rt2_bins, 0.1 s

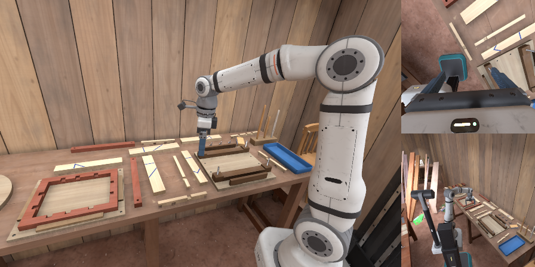R 392 -286 273, 0 0 -100, 0 -100 0, 110. Base. Camera 396 349 626, 1 -90 -43, -99 -5 9

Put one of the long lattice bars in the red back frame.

0 128 128 128 128 128 128 0 130 128 128
